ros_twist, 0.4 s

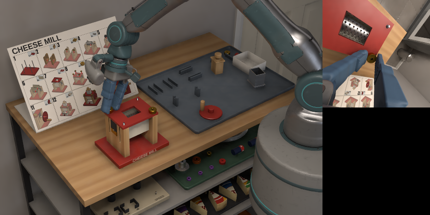R 469 444 158, -9 33 -94, -26 90 35, 23. Base. Camera -759 1073 1165, 67 -46 -59, -56 -83 1

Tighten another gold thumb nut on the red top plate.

twist: {linear: {x: 0.001, y: 0.001, z: 0.000}, angular: {x: -0.01, y: -0.01, z: -0.25}}
gripper: {position: 0.000}
cmd_vel: {linear: {x: 0.000, y: 0.000}, angular: {z: 0.000}}
